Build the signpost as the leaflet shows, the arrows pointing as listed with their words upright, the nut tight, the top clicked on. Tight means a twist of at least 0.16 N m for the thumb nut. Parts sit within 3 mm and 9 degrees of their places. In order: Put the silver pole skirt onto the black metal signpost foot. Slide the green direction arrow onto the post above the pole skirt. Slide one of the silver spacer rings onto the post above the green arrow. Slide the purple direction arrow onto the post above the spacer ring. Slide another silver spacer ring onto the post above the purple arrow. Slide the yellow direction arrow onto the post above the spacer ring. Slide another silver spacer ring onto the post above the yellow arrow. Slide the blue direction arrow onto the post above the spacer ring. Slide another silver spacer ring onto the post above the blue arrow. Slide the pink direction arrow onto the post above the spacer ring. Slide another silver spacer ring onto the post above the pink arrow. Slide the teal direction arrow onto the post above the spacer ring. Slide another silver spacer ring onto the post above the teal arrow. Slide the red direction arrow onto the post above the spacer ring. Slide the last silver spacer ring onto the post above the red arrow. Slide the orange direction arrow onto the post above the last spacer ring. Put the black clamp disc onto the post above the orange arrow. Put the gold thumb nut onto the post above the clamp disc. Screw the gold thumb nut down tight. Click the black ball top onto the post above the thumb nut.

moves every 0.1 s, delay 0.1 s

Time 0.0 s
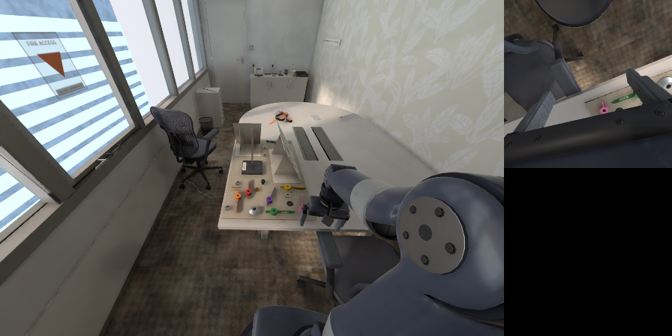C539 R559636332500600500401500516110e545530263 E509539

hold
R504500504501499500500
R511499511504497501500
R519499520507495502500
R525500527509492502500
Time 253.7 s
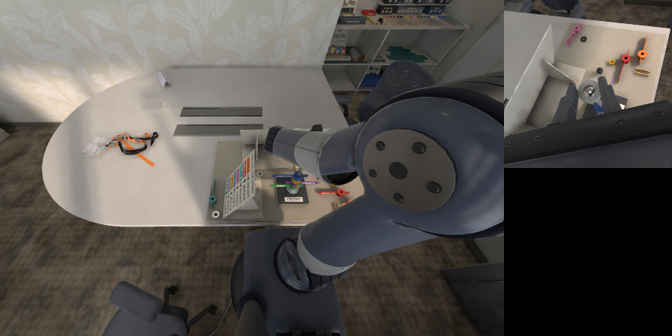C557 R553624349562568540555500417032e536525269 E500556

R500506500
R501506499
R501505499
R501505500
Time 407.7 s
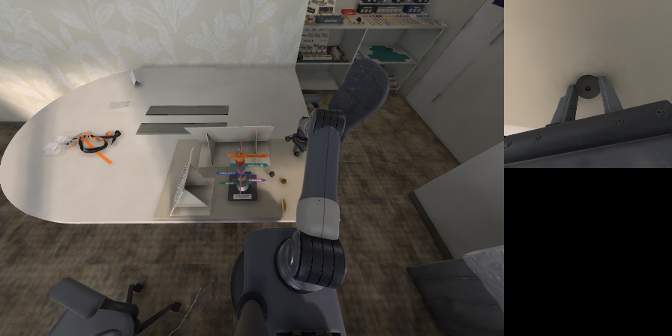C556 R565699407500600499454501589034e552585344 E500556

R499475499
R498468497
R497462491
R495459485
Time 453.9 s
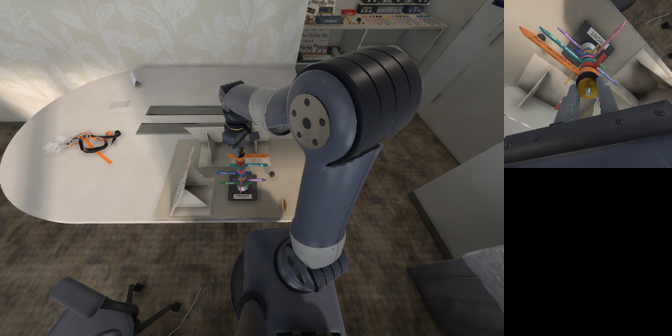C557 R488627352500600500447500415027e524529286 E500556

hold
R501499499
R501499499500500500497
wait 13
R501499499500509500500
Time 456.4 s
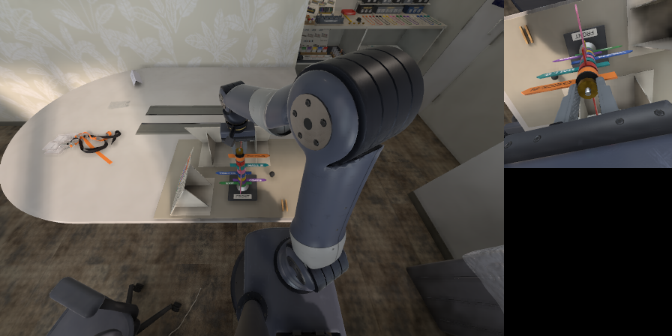C556 R490627352500600500400500506027e526528286 E500556

R501499499500539500500
R501499499499539501500
R501499499499540501500
R501499499500540500500
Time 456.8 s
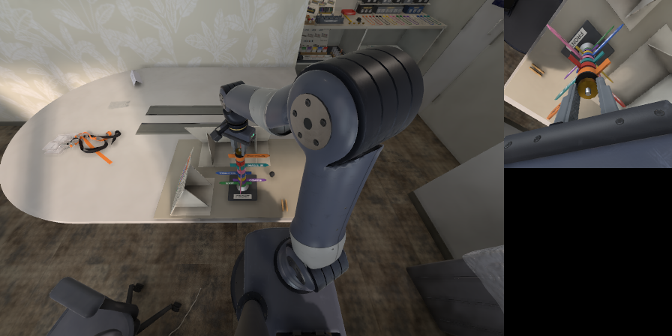C556 R490627352499600500421499561027e526528286 E500556

R501499499500540500500
R501499500500539500500
R501499500500539500500
R501499500500540500500
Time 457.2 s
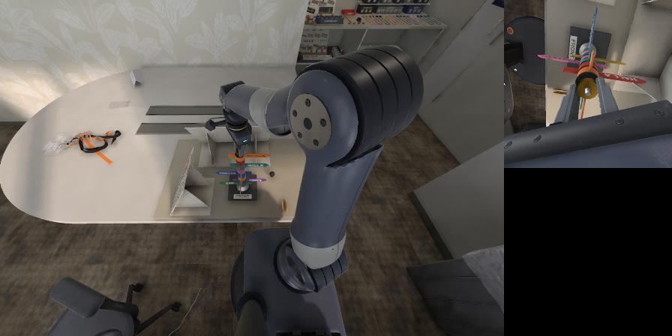C556 R490627352499600500469500595027e526528286 E500556

R501499499500540500500
R501499499500539500500
R501499499500540500500
R501499499500540500500
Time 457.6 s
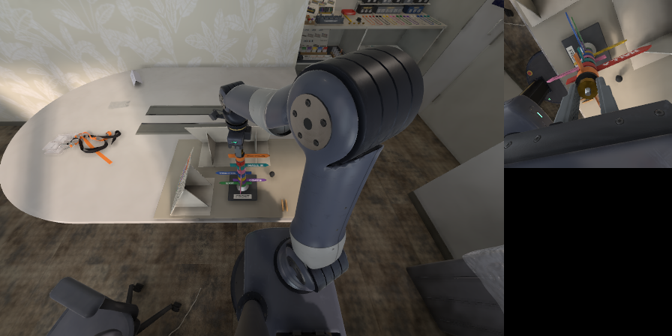C556 R490627352500600501528500596027e526528286 E500556

R501499499500531501500
R501499499500514501500
R501499499500504500500
hold
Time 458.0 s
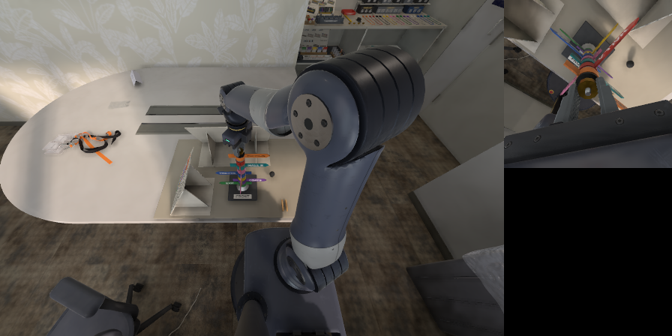C556 R490627352499600501554500584027e526528286 E500556

hold
R501499499500500500516
hold
hold
R501500500
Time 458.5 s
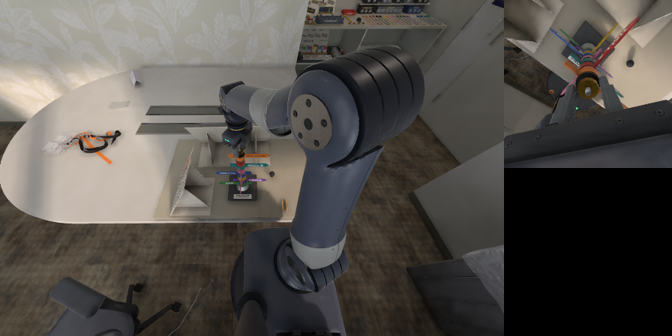C556 R490627352500600501554500584043e526528286 E500556

hold
hold
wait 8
R501499499500493500500
R501499499500481500500
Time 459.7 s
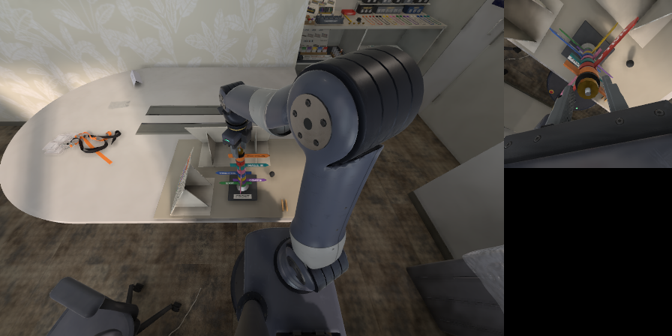C557 R488627352500600501553500585043e524529286 E500556

R501499500500472500500
R501500500500469500500
R501500499500469500500
R500500499500470500500
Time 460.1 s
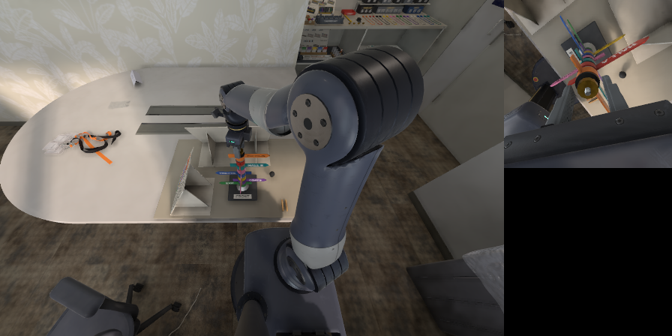C557 R488627352500600500514500599043e524529286 E500556

R500499499500469501500
R501499500500469501500
R502499500501469500500
R501500500501469500500
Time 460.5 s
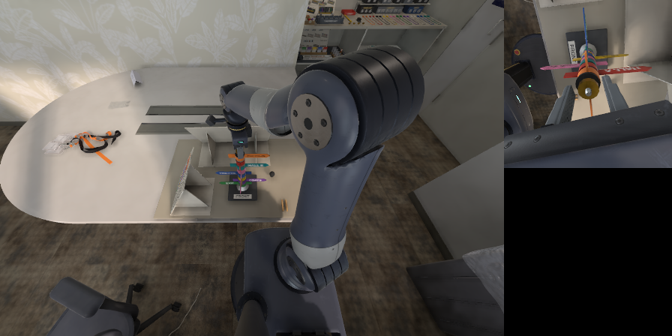C557 R488627352499600500468499595043e524529286 E500556

R501500499500470500500
R501500499500469500500
R501499500500470500500
R501499500500470500500
